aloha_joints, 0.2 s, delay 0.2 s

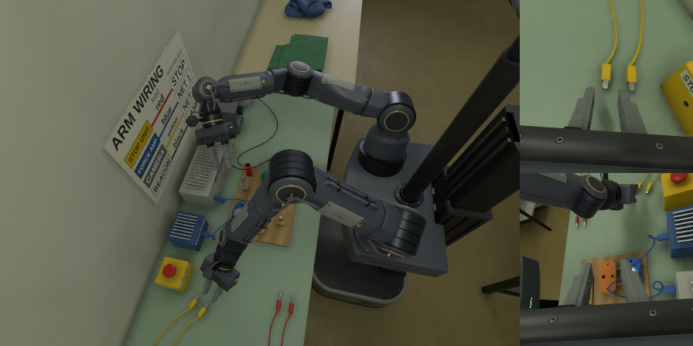R joints 3 77 81 44 136 -91 -41, 560 94 279, -31 68 -67, 93 8 -35, 33. L joints -12 55 -37 97 98 -27 133, 544 429 54, 29 64 -71, 91 -40 0, 27. Torso joints 504. Base. Camera 288 509 982, 19 -49 -85, -97 -22 -8
[-0.213, 0.956, -0.645, 1.695, 1.709, -0.479, 2.324, 0.25, 0.046, 1.342, 1.418, 0.764, 2.374, -1.589, -0.724, 0.30, 0.504, 0.000, 0.000, 0.000]

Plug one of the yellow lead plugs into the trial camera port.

[-0.141, 1.042, -0.656, 1.612, 1.668, -0.434, 2.365, 0.18, 0.046, 1.342, 1.418, 0.765, 2.374, -1.589, -0.724, 0.30, 0.504, 0.000, 0.000, 0.000]
